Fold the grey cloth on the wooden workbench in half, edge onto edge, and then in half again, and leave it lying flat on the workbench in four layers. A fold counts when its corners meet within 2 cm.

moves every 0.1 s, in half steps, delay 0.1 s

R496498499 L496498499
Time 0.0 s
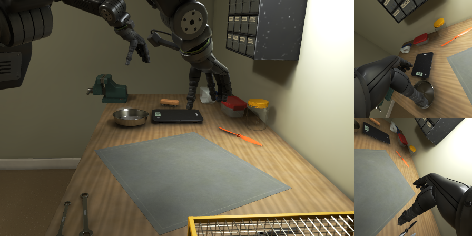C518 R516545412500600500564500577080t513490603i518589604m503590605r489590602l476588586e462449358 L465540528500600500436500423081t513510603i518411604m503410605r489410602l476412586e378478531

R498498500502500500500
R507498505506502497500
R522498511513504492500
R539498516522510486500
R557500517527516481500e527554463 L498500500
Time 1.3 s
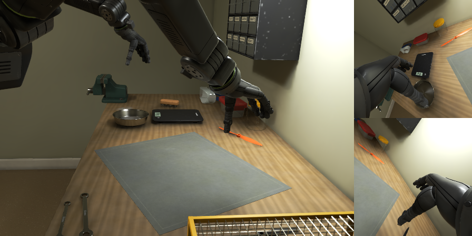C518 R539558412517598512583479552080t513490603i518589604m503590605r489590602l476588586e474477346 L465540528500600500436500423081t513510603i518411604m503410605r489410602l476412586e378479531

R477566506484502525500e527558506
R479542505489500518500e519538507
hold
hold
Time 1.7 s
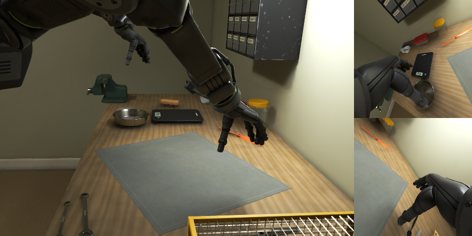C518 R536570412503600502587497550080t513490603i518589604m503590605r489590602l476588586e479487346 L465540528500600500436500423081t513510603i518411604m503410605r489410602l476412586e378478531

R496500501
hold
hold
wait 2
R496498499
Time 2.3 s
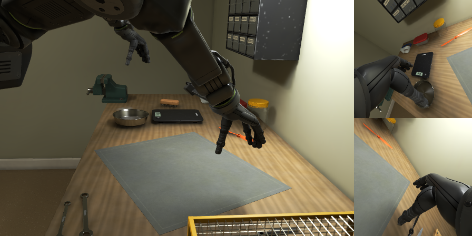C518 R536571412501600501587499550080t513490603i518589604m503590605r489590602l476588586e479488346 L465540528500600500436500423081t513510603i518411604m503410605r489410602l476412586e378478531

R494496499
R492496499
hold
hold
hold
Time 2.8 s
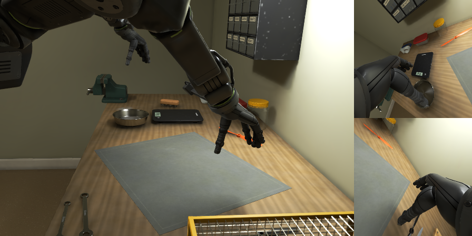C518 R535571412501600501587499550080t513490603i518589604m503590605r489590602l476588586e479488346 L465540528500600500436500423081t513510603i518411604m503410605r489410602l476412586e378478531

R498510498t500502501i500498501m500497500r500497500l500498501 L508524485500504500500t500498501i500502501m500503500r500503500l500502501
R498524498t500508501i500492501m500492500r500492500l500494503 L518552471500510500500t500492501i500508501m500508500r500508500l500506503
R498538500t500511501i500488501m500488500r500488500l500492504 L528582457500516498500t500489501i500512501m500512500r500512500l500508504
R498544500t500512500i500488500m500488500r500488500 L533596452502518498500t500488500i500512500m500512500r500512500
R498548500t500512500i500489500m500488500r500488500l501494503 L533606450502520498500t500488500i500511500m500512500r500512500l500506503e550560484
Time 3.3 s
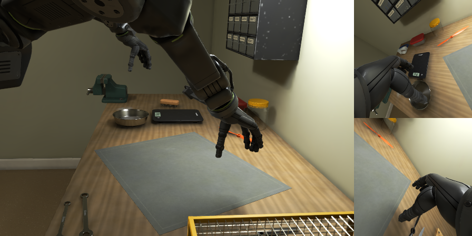C518 R535574412501600501587499550072t513497605i518581606m503582605r490582602l476583588e480490347 L468546524500600500433500426073t513503605i518419606m503418605r490417602l476417588e382482530

R496548501i500495500m500493500r500493500l501493502 L533608450502520498500i500505500m500507500r500507500l501507502e551564480
R496550499t500511500i500494500r500493500l500490502 L531610453500520498500t500489500i500506500r500507500l501510502e547568478
R496550499t500503500i500499500m500498500r500498500l500496501 L529612455500522498500t500497500i500501500m500502500r500502500l500504501e545574477
R496550499t500505500i500498500m500498500r500497500l500496500 L526614457500522498500t500495500i500502500m500502500r500503500l500504500e537586480
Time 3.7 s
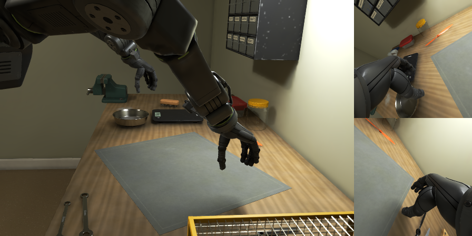C518 R535582412501600501587499550050t513509605i518571605m503572605r490571602l477573592e482494348 L474564516500600501425501434050t513491605i518429605m503428605r490429602l477427592e390492527

R496552501t501518497i500491499m500493499 L524614462502524498500t501482497i500509499m500507499e527600479
R496550501t500501500i500499500m500499500l500498500 L521610466502524498500t500499500i500501500m500501500e521596478
R496546501t500496500i500499500m500499500 L518602471502520498500t500504500i500501500m500501500e518582475
R496540501i500503500 L512590476500514498500i500497500e516570473
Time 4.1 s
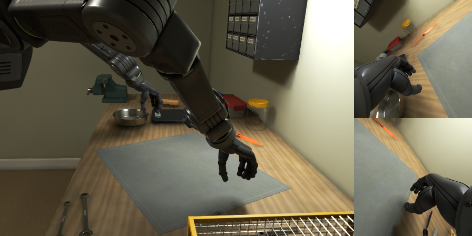C518 R535591412501600501587499550032t513521603i518565605m503567605r490568602l477569592e484500350 L479583509500600501417501444032t513479603i518435605m503433605r490432602l477431592e395507524

R496534499 L507576483500508498500e510564476
R496522499 L502550489
hold
L498508498
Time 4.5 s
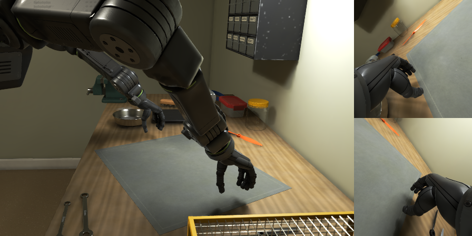C518 R535598412501600501587499550044t513512604i518568605m503568605r490568602l477570592e486504352 L481597506501600501413501450044t513488604i518432605m503432605r490432602l477431592e397518520

hold
hold
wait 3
L496496501
hold
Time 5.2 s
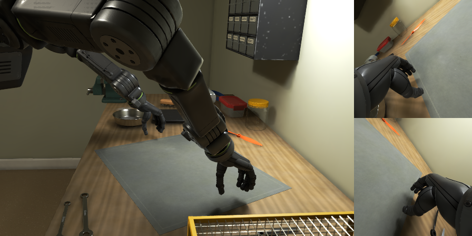C518 R535598412501600501587499550044t513511604i518568605m503568605r490568602l477570592e486504352 L481598506501600501413501450044t513489604i518432605m503432605r490432602l477431592e397519520

hold
L496498499
hold
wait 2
R496512499 L498514498
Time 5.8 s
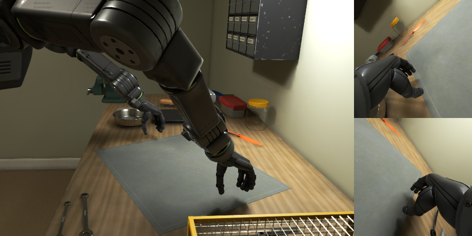C518 R535598412501600501587499550044t513511604i518568605m503568605r490568602l477570592e486504352 L481598506501600501413501450044t513489604i518432605m503432605r490432602l477431592e397519520

R496528499 L497528496
R496536499 L497536494
R496536499 L497536492e500536486
R494530499 L497530494e498536488
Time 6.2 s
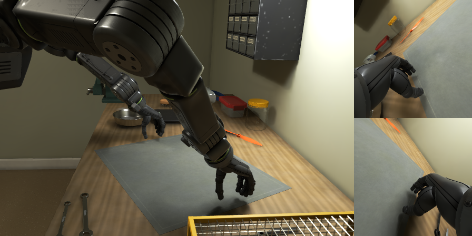C518 R535602412501600501587499550044t513511604i518568605m503568605r490568602l477570592e487506353 L481602505501600501413501450044t513489604i518432605m503432605r490432602l477431592e398521519

R496524499 L495526495e494534491
R496516499 L495516497e497524492
hold
hold
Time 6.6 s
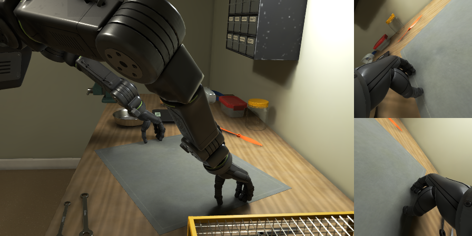C518 R535605412501600501587498550043t512512604i518568605m503568605r490568602l477570592e487509354 L481605505501600501413501450043t513488604i518432605m503432605r490432602l477431592e397526517

Rm500499500
Rt501498501 Lt500502500
L498506500m500501500
hold
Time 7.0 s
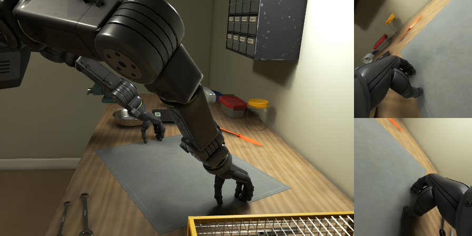C518 R535605412501600501587499550043t512512604i518568605m503568605r490568602l477570592e487509354 L481606505501600501413501450043t513488604i518432605m503432605r490432602l477431592e397527517

R498506500t501498501 L498504500t500502501
Rt501504500i500495500m500495500r500495500l500496500 Lt500496500i500505500m500505500r500505500l500505500
hold
Rm500495500r500495500l500496500 Lt500496500m500505500r500505500l500505500
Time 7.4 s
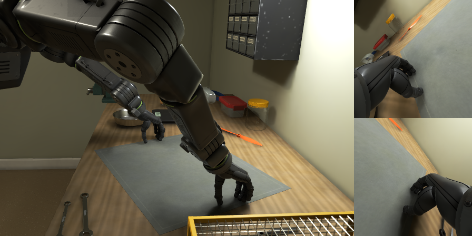C518 R534605412501600500587499550040t512513604i518566605m503565605r490566602l477568592e487509354 L481605505501600500413501450041t513488604i518434605m503435605r490434602l477433592e397527517

Rt501504500i500496500m500495500r500495500l500496500 Lt500496500i500504500m500504500r500505500l500505500
R500506500t501504500i500496500m500495500r500495500l500496500 Lt500496500i500504500m500504500r500505500l500505500
Ri500496500r500495500l500496500 Lt500495500i500504500m500504500r500505500l500505500
Rt501505500i500496500m500496500r500495500l500496500 Li500504500m500504500r500505500l500505500
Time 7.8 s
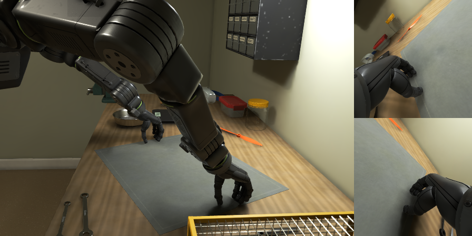C518 R534605412501600501587499550034t512514604i518560605m503560605r490560602l477563592e487509354 L480605504501600500413501450034t513486604i518440605m503440605r490440602l477439592e397527517

Ri500496500m500496500r500495500l500496500 Li500504500m500504500r500505500l500505500
Ri500496500m500496500r500495500l500495500 Lt500495500i500504500m500504500r500505500l500505500
Rt501506500i500496500m500496500r500495500l500495500 Lt500495500i500504500m500504500r500505500l500505500
Ri500496500m500496500r500495500l500495500 Lt500495500i500504500m500504500r500505500l500505500
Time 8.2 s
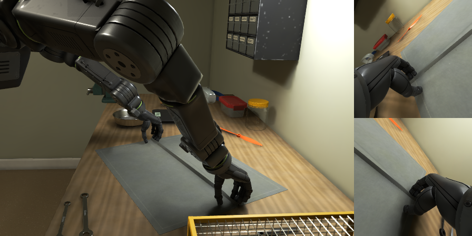C518 R534605412501600501587499550029t512514604i518556605m504555605r490554602l477557592e487509354 L480605504501600500413501450028t512485604i518444605m503444605r490446602l477445592e397527517

Rt501507500i500496500m500496500r500495500l500494500 Lt500494500i500504500m500504500r500505500l500505500
Ri500496500m500495500r500494500l500494500 Lt500494500i500504500m500504500r500505500l500505500
Rt501508500i500496500m500495500r500494500l500494500 Lt500493500i500504500m500504500r500505500l500505500
Rt501509500i500495500m500495500r500494500l500494500 Lt500493500i500505500m500505500r500506500l500505500
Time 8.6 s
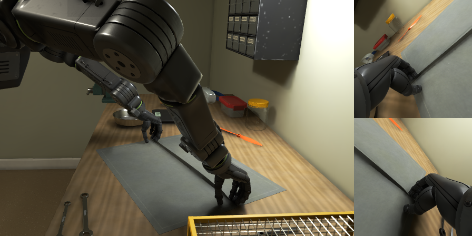C518 R534605412501600501587499550023t512515605i518551605m504550605r490547603l476550592e487509354 L480605504501600500413501450020t512481605i518449605m503449605r490452602l477451592e397527517

Ri500495500m500495500r500494500l501494500 Lt500492500i500505500m500505500r500506500l500505500
Rt501511499i500495500m500495500r500494500l501494500 Lt500492500i500505500m500505500r500506500l500505500
Rt501512499i500495500m500495500l501494500 Lt500492499i500505500m500505500r500505500l500505500
Ri500495500m500495500 Lt500491499i500505500m500505500
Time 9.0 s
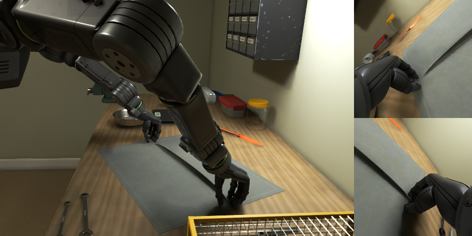C518 R534605412501600501587499550014t512518605i518546605m503544605r489540603l477543592e487509354 L480605504501600500413501450010t512477605i518454606m503454605r489459603l477457592e397527517

Rt500510499i500495499m500495500 Lt501491499i500506499m500505500
Rt500510499i500495498m500495499 Li500505499m500505500
Rt500510500m500497500 Lm500504500
Lt501493498i500504499m500502499
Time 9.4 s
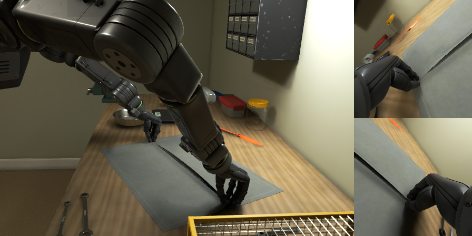C518 R534605412501600501587499550002t512525605i518540604m503539605r490539603l477540592e487509354 L481605505501600501413502450000t512471605i518459605m503459606r490461603l477460592e397527517

Rt500507498i500502501m500499499 Lt501488496i499505498m500503498
R502508500t501513496i500498500m500497498 L498506500t501487496i499505498
Rt501515495i499496499m500496498 Li499505498
hold
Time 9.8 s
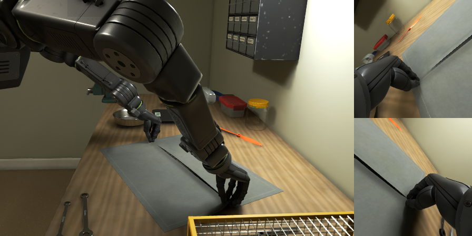C518 R534605412501600501587499550000t513527605i518539605m503539606r490539603l477540592e487509354 L481605504501600501413502450000t512469605i517463604m503459605r490461603l477460592e397527517

hold
R500498498 L498496500
R502480500 L498478502
R504456501500498500500m501496498 L499454504
R505432507 L501430506
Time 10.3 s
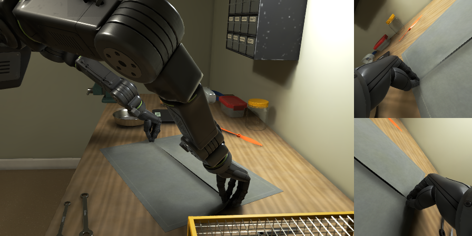C518 R535605412501600501587499550000t512528605i517539604m502539606r490539603l477540592e487508354 L481605505501600501413501450000t512468604i517463604m503459606r490461603l477460592e397526517

R508410513 L502410510500498500500e497444521
R514396522500496500500 L504396514500496500500e501438518
R523388531500494500500 L509390521500494500500e501432516
R533388539500494500500 L515388528500494500500e504434512
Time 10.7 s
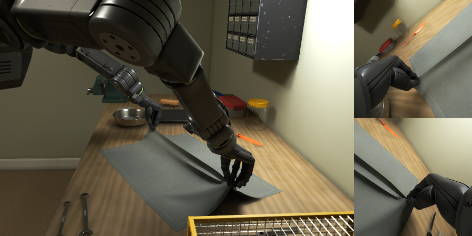C518 R537592414501600501586499551000t512530605i517540605m503538606r490539603l477540592e485501351 L482592506501600501414502449000t511468604i517462604m503459606r490461603l477460592e396518521

R540390548500492500500 L520392533500494500500e503440508
R548396557500492500500 L522396539500492500500e503446504
R553402564500490500500 L525404545500492500500e510454496
R558412570502490500500 L528412548500490500500e511460492
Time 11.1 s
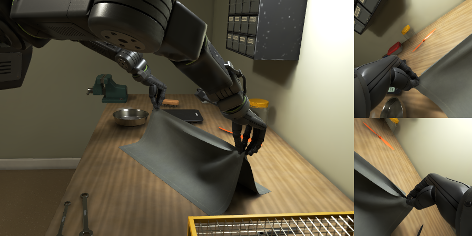C518 R544574421501600500584499554000t512530605i517540605m503538606r490539603l477540592e485499351 L485574511501600501416502446000t511468604i517462604m503459606r490461603l477460592e396508523

R560424573502488500500 L530424550500490500500e514470488
R560440573500488500500e527538542 L528440550500490500500e520480483
R548458561e532554564 L523456541500492500500e515490490
R529472540500494498500 L512474526e512496488
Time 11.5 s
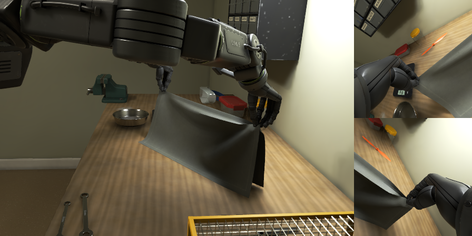C518 R554561433500600501581499559000t512530605i517540605m503538606r490539603l477540592e490507358 L490561519501600501419501441000t511468604i517462604m503459606r490461603l477460592e397502522

Le509500492
L498496502502498498500
hold
hold
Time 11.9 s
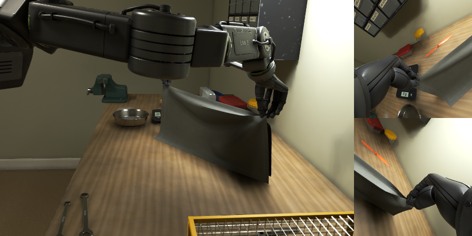C518 R558558438501600501579499561000t512530605i517540605m503538606r490539603l477540592e493511363 L493558523501600501420501439000t511468604i517462604m503459606r490461603l477460592e398501521

R498498500
hold
hold
R498498500
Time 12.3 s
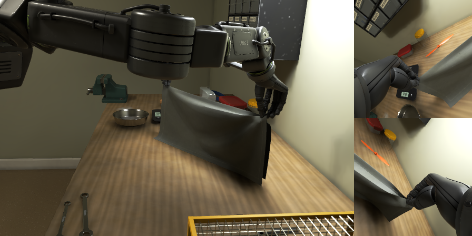C518 R558558438501600501579499561000t512530605i517540605m503538606r490539603l477540592e493511363 L493558523502600501421502439000t511468604i517462604m503459606r490461603l477460592e399501521

hold
hold
L496498499
hold
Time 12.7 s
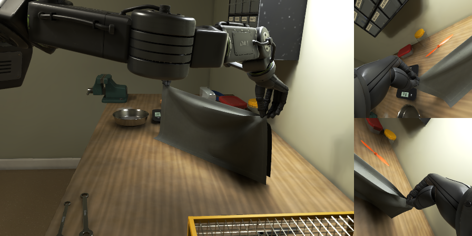C518 R558558438501600501579499561000t512530605i517540605m503538606r490539603l477540592e493511364 L493558523502600501421502439000t511468604i517462604m503459606r490461603l477460592e399501521

hold
hold
hold
hold
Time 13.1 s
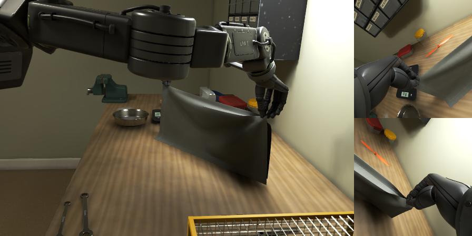C518 R558558438501600501579499561000t512530605i517540605m503538606r490539603l477540592e493511364 L493558523502600501421502439000t511468604i517462604m503459606r490461603l477460592e398501521

hold
hold
hold
hold
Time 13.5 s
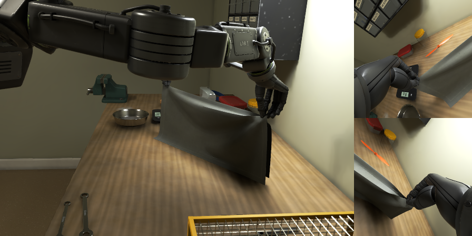C518 R558558438501600501579499561000t512530605i517540605m503538606r490539603l477540592e493511364 L493558523502600501421502439000t511468604i517462604m503459606r490461603l477460592e398501521

hold
hold
hold
hold
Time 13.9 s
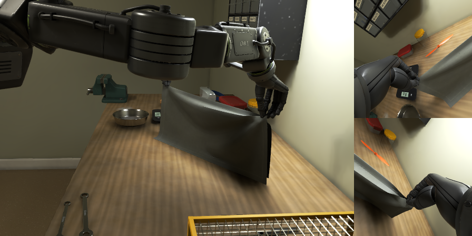C518 R558558438501600501579499561000t512530605i517540605m503538606r490539603l477540592e493511364 L493558523502600501421502439000t511468604i517462604m503459606r490461603l477460592e398501521

hold
hold
hold
hold
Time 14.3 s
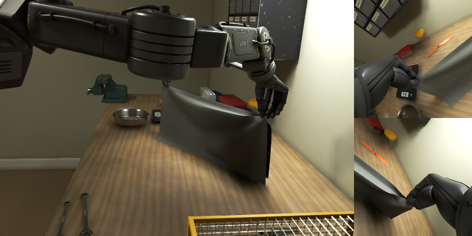C518 R558558438501600501579499561000t512530605i517540605m503538606r490539603l477540592e493511364 L493558523502600501421502439000t511468604i517462604m503459606r490461603l477460592e398501521

hold
hold
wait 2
R479518485 L477520485
R459536470 L459538470
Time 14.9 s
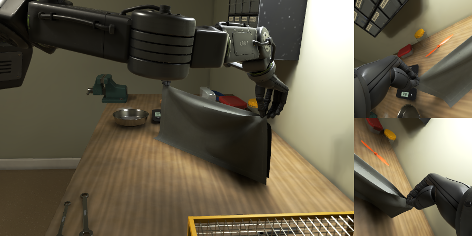C518 R558558438501600501579499561000t512530605i517540605m503538606r490539603l477540592e493511364 L492558523502600501421502439000t511468604i517462604m503459606r490461603l477460592e398501521

R438542451 L436544452
R424534441 L422536442e464500530
R415528435 L415528437
R412526433 L413526435
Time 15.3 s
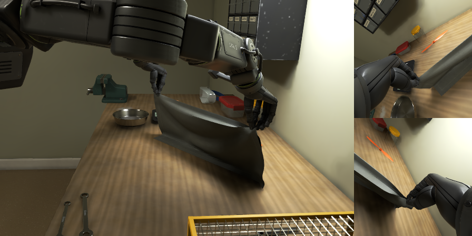C518 R549565430502600501579498561000t512530605i517540605m503538606r490539603l477540592e489505356 L483565515502600502421503439000t511468604i517462604m503459606r490461603l477460592e394502525

R413530435 L415530435498500502500
R417536436 L417536436e479510518
R419544438 L420544440
R421550440 L424550441
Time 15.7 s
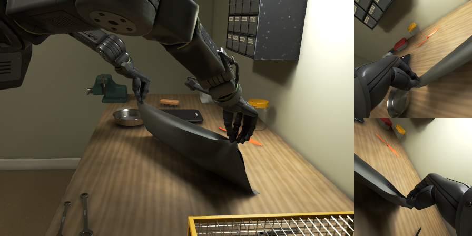C518 R535570420502600501579498561000t512530605i517540605m503538606r490539603l477540592e482493348 L469570505502600501421502439000t511468604i517462604m503459606r490461603l477460592e389503529

R424558443 L426558443
R429564447 L431566446
R433572450 L433572450e497548496
R436576452 L436576452e499548494
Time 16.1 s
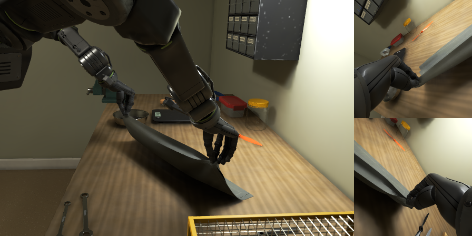C518 R523580411502600501579498561000t513530605i517540605m503538606r490539603l477540592e477490344 L457580496502600501421502439000t511468604i517462604m503459606r490461603l477460592e386508530

R438578455 L440578453e502552489
R441580459 L444580456e502556488
R448576464 L449576462
R454570467 L454570467
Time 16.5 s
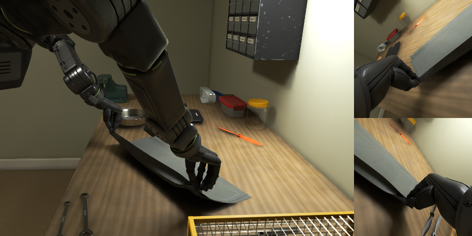C518 R514593403501600501579498561000t513530605i517540605m503538606r490539603l477540592e475494341 L448593488501600501421502439000t511468604i517462604m503459606r490461603l477460592e386517529

R461560472 L461560472
R468548477 L468548477
R477530485 L479532485
hold
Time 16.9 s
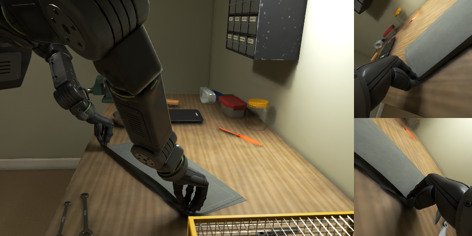C518 R508603399501600501579498561000t513530605i517540605m503538606r490539603l477540592e476499341 L442603484501600501421502439000t511468604i517462604m503459606r490461603l477460592e386526527

hold
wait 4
R498500498
R498502498
hold
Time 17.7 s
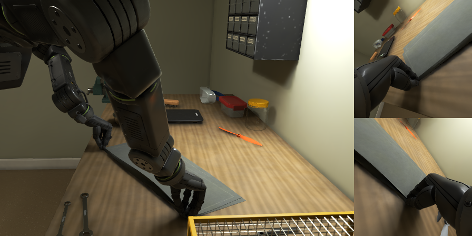C518 R507604398501600501579499561000t513530605i517540605m503538605r490539603l477540592e476500341 L441604483501600501421502439000t511468604i517462604m503459606r490461603l477460592e385527526

hold
hold
R511476508 L511476508e507478503
R525452518 L525452516e509460509
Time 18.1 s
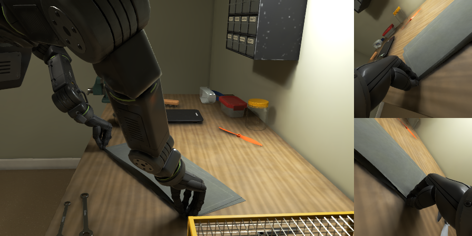C518 R507604398501600501579499561000t513530605i517540605m503538605r490539603l477540592e476500341 L441604483501600501421502439000t511468604i517462604m503459606r490461603l477460592e385527526

R539428526 L539428526e510442513
R547418531 L545418531
R552414536 L552416534
R557416538500502500500 L557416538
